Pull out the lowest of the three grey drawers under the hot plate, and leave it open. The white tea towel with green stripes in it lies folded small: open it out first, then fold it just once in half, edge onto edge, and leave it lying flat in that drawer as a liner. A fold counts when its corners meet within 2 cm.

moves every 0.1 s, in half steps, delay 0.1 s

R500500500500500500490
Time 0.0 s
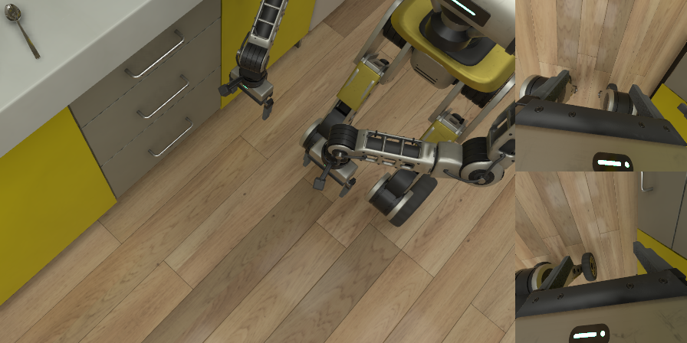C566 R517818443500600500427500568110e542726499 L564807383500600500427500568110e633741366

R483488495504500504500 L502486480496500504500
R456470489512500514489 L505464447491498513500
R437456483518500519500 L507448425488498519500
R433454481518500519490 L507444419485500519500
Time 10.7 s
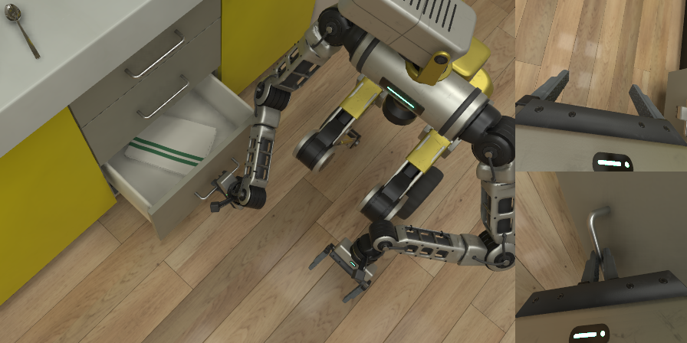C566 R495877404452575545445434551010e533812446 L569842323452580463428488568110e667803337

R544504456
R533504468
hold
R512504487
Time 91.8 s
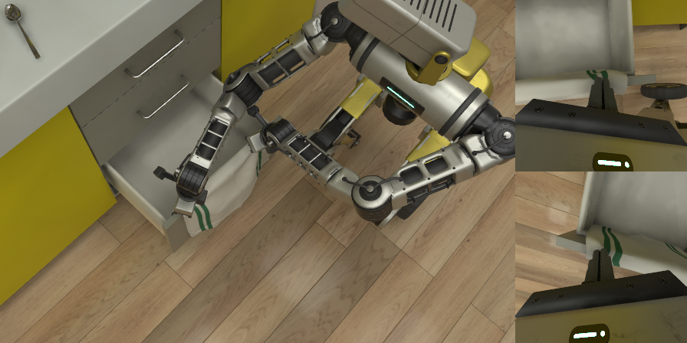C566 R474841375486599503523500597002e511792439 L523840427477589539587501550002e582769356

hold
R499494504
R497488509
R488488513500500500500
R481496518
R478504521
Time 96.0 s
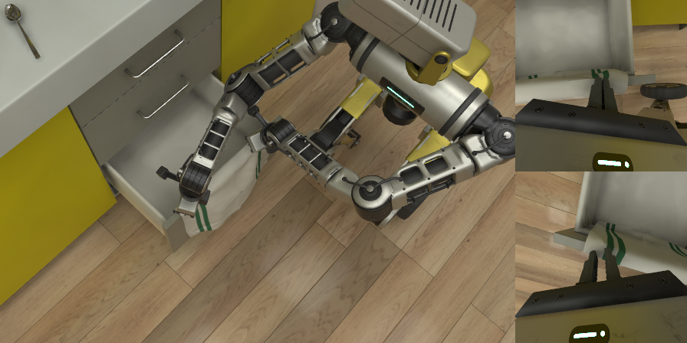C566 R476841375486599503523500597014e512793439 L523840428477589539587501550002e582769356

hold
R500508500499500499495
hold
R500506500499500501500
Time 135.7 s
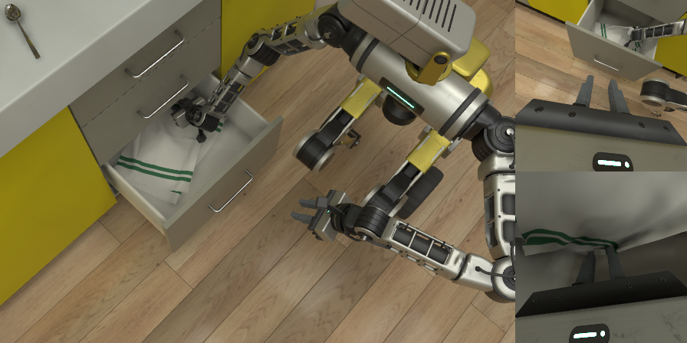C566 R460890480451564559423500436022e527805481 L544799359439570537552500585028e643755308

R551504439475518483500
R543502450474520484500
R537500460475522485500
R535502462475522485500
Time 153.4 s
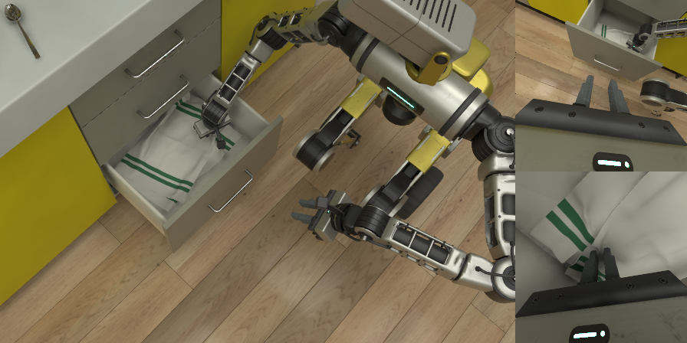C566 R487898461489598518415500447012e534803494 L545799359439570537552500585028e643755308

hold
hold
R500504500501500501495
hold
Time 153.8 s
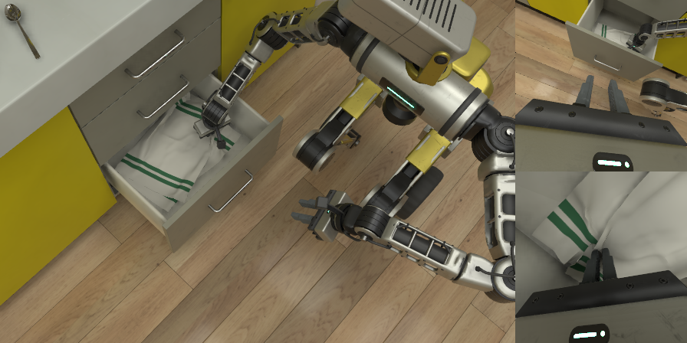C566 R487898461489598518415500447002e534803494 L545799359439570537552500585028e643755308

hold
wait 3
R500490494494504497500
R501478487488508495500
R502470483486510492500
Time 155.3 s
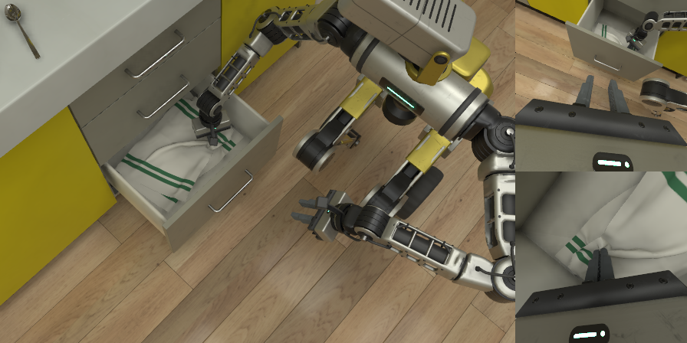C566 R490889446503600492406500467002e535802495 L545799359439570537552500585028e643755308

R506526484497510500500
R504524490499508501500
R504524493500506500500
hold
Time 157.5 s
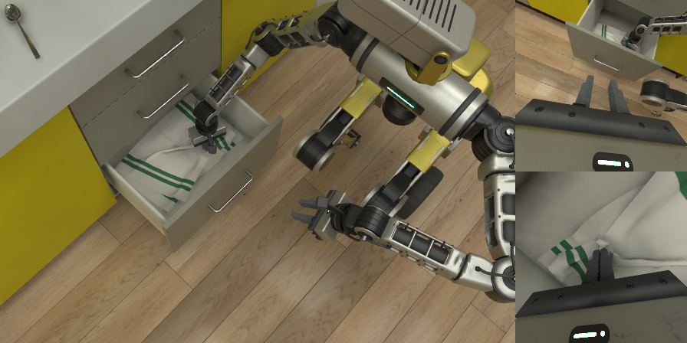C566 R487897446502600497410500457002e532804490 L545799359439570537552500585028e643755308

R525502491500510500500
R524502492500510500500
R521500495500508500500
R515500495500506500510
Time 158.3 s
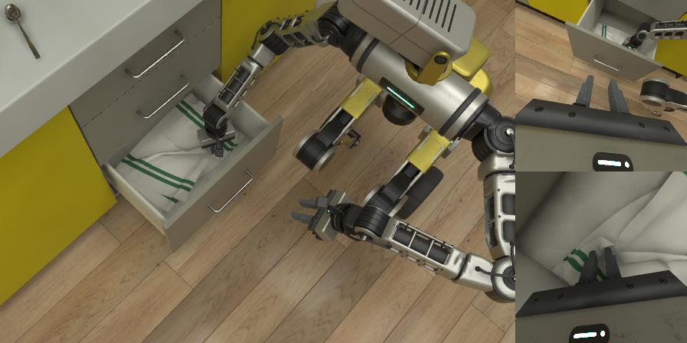C566 R493897444501600497407500464015e536805491 L545799359439570537552500585028e643755308

hold
R500498500500500500507
R500492500500502500500
R499484501501506501500
R499472504504514501500
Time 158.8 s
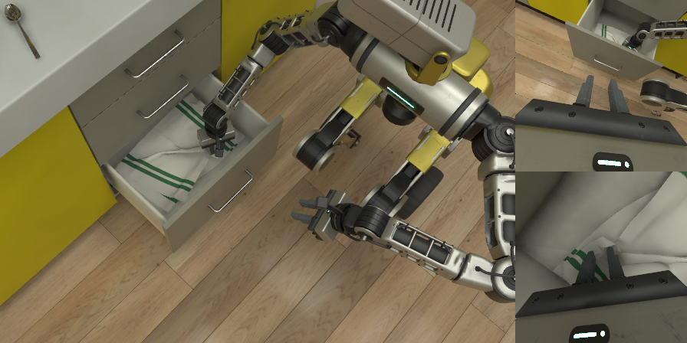C566 R493896444501600497406500465022e536805492 L545799359439570537552500585028e643755308

R500464503507518501500
R502472504513524501500
R503484506520528502500
R506490505521530503500
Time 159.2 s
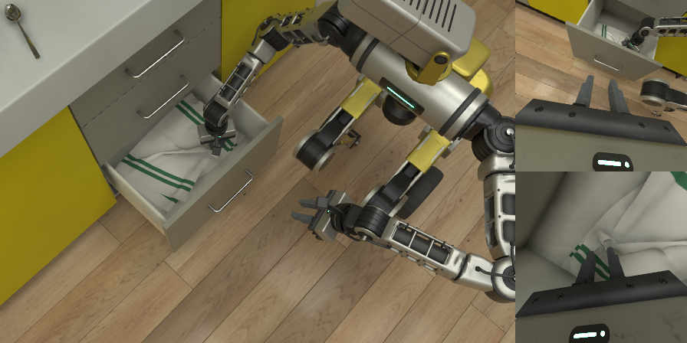C566 R494890445500600504402501480022e536805492 L545799359439570537552500585028e643755308

R507494507523528502500
R509496508521528501500
R509496511521530501500
R510496512520530499500
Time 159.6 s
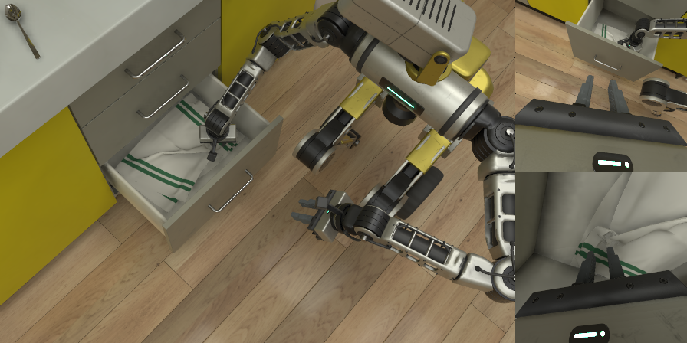C566 R495888447500598518400501498022e536807489 L545799359439570537552500585028e643755308

R512498514520530496500
R513500515518532495500
R515500516518532495500
R516500518517532494500
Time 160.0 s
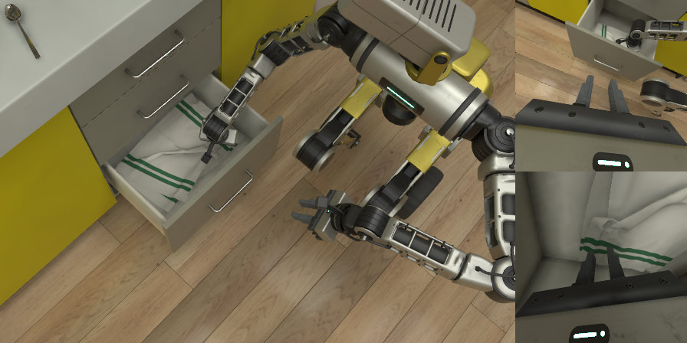C566 R498888450509594533403501525022e536809483 L545799359439570537552500585028e643755308

R516502518517532494500
R515500519515532495500
R515500516515528495500
R510500510510518495500
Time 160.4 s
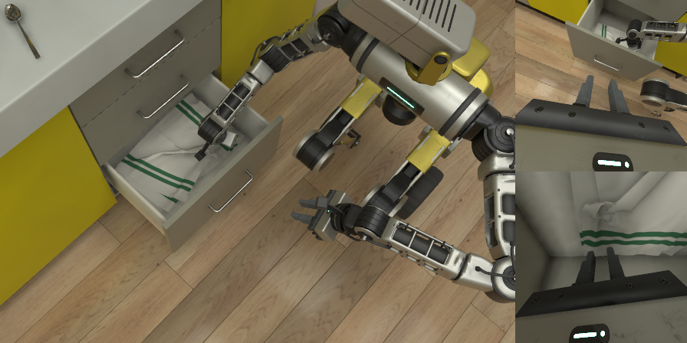C566 R501888453520590540410501544022e536810480 L545799359439570537552500585028e643755308

hold
hold
hold
R507520507500500503500
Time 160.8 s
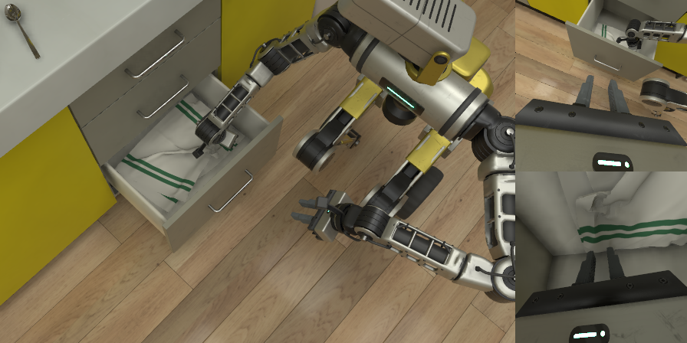C566 R502888455525587541414500552022e535811478 L545799359439570537552500585028e643755308

R516540512
R513542509
R503530503
R499516499
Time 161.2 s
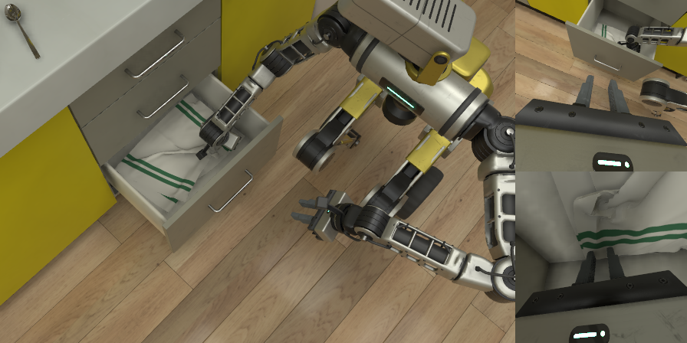C566 R504895456525588542414499552022e537812477 L545799359439570537552500585028e643755308

R500506500
hold
hold
R500502500
R501504501
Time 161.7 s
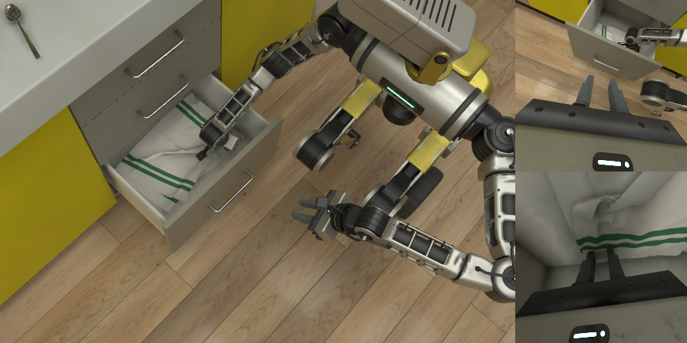C566 R504896456524588542414499552022e537812476 L545799359439570537552500585028e643755308

R501504501
R503504503
R503506503
hold
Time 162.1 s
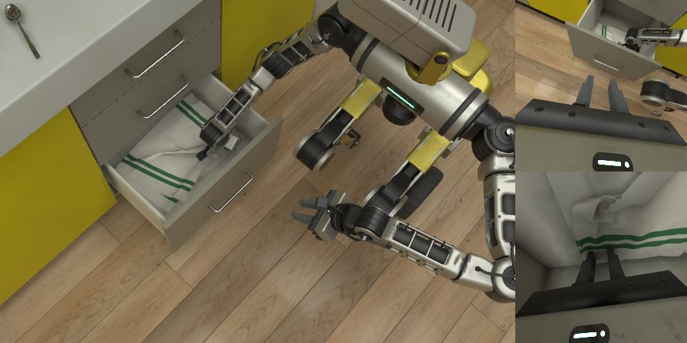C566 R504897457524588541414499552022e537812476 L545799359439570537552500585028e643755308

R503506503500500500490
R503506503500500500490
R501504501
hold
R501504501500500500496
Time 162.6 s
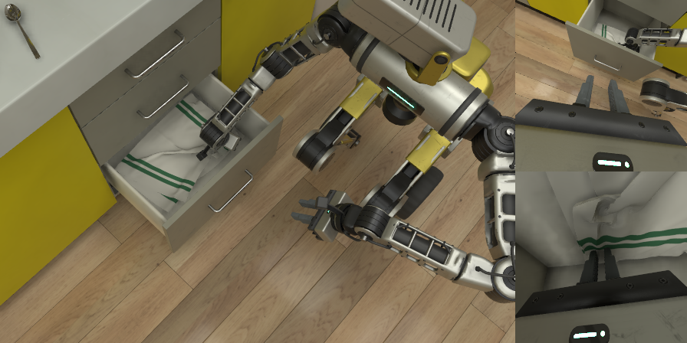C566 R504897457524588541414499552013e537812476 L545799359439570537552500585028e643755308

hold
hold
hold
R501504501500500500495
hold
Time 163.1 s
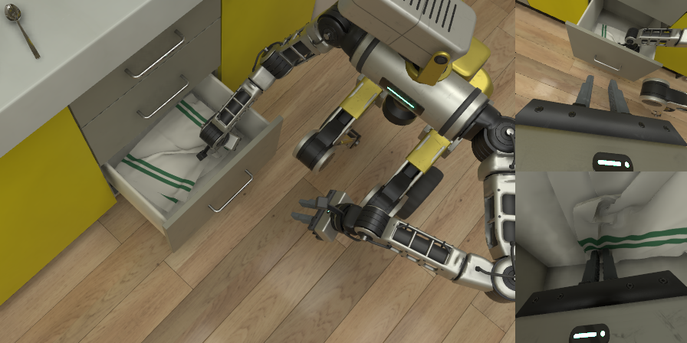C566 R504897457525588541414500552008e537812476 L545799359439570537552500585028e643755308

hold
hold
hold
hold
R501504501
hold
hold
hold
hold
hold
hold
hold
hold
hold
hold
hold
R501506501
hold
R501504501
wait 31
R500496500
R501492501500500500522
R497494503
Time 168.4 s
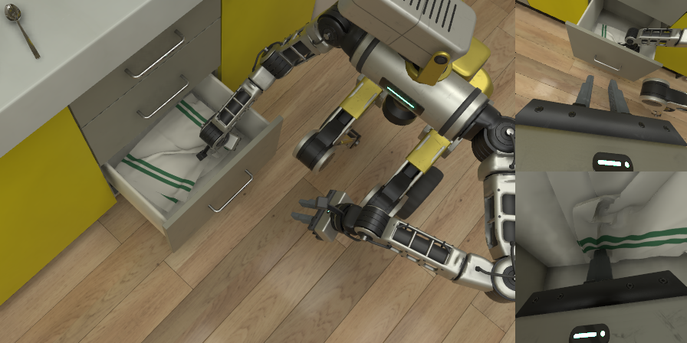C566 R504896457524588541414500552003e537812477 L545799359439570537552500585028e643755308

R493498505
hold
R497500500
R500506500
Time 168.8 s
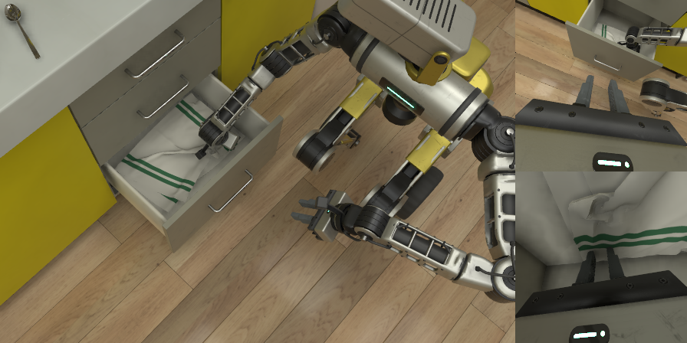C566 R504896457525588541414500552022e537812477 L545799359439570537552500585028e643755308

R500512500
R500510500
hold
hold
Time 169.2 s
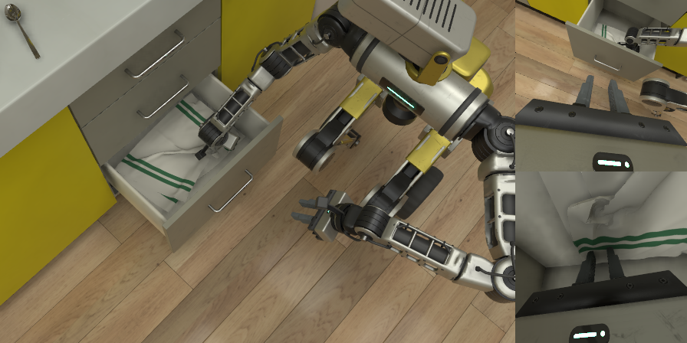C566 R503897457525588542414500552022e536812475 L545799359439570537552500585028e643755308

hold
hold
R500506500
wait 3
R500506500500500500490
R500504500500500500490
hold
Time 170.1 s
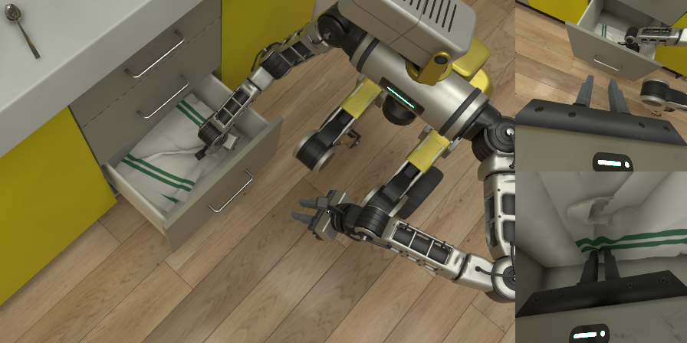C566 R503897457525587542414500552012e536812475 L545799359439570537552500585028e643755308

hold
R503506500499500501496
hold
R501508501
hold
R501506501500500500495
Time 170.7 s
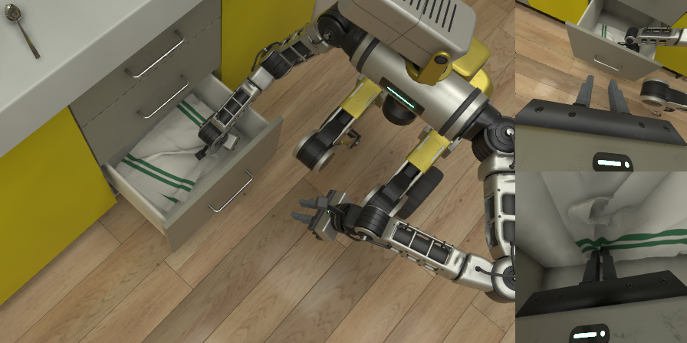C566 R503897457525588542414500552007e536812475 L545799359439570537552500585028e643755308

hold
hold
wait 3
R499492499501500499500
R497482500504500498500
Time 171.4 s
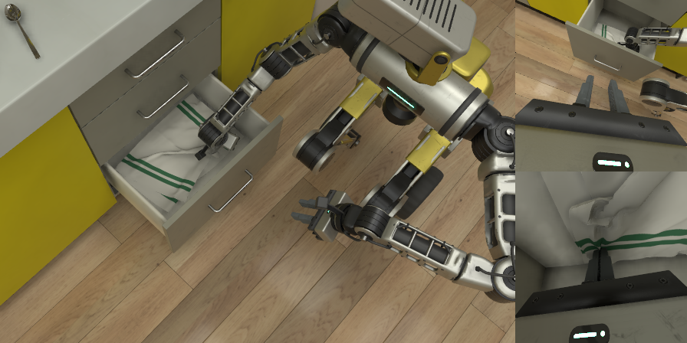C566 R503897457525587542414500551002e536812475 L545799359439570537552500585028e643755308

R496474499
R496472499503500497500
R496472499504500496500
R496474499
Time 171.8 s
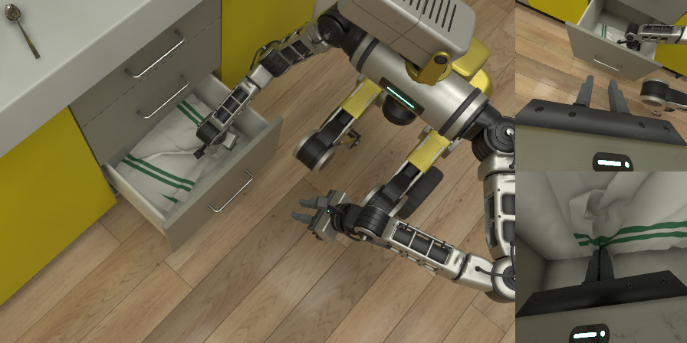C566 R502891457526586544414500551002e535811476 L545799359439570537552500585028e643755308

R499484499
R500496500501502499500
hold
R500500500
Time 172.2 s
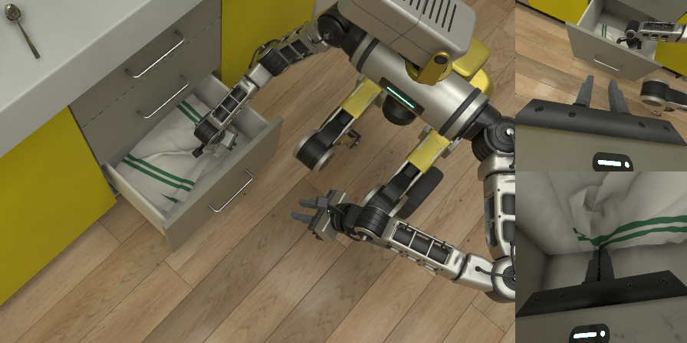C566 R502889457528585545415500552002e534811476 L545799359439570537552500585028e643755308

hold
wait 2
R508504500
R514506499500498500500
R514506499
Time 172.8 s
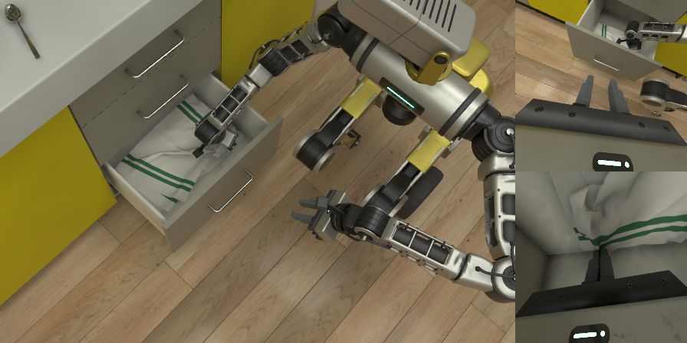C566 R503889457528585545415500552002e535811477 L545799359439570537552500585028e643755308

R510504498500500500510
R506502500500500500505
R503500500500500500507
hold
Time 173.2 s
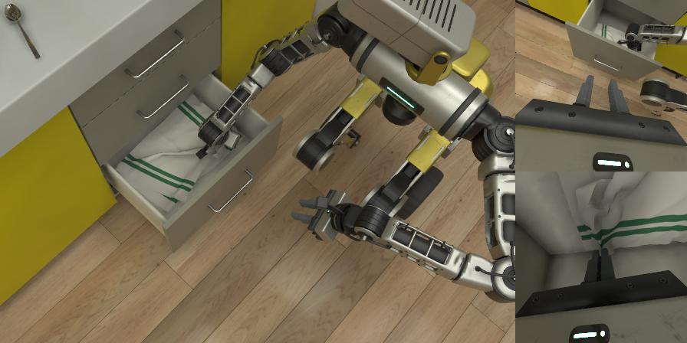C566 R505890457527585545414500551003e536811477 L545799359439570537552500585028e643755308

hold
hold
R500500500500500500510
hold
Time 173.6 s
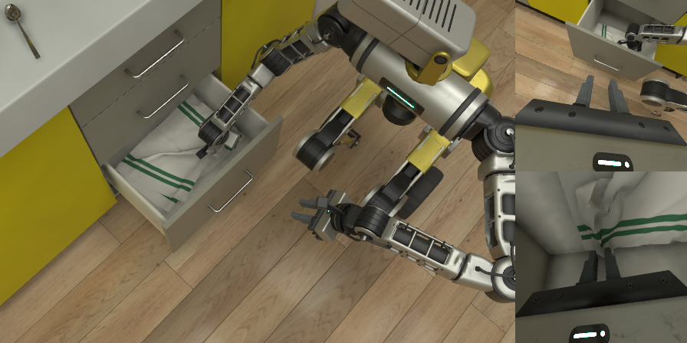C566 R505890457527585545414500551024e536811477 L545799359439570537552500585028e643755308

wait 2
R494514503499500501500
R490528505497500503500
R489534506496500502503
R490528505496500502500
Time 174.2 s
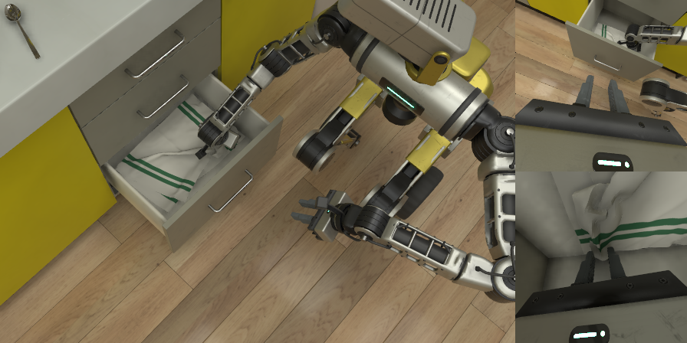C566 R504894457526586544414500552026e536812476 L545799359439570537552500585028e643755308

R494516503
R499506501499500501497
hold
hold
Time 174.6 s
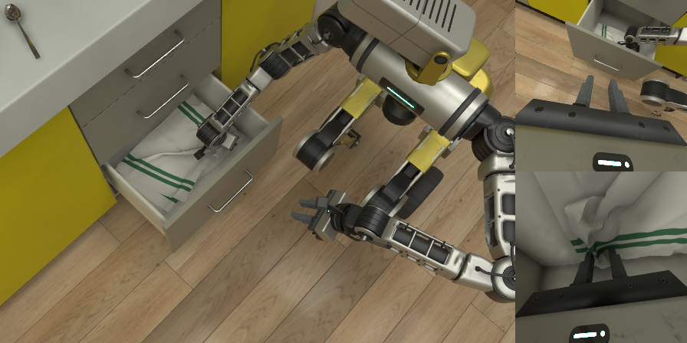C566 R503897458526587543414500552024e535812475 L545799359439570537552500585028e643755308

hold
R500500500500500500491
hold
hold
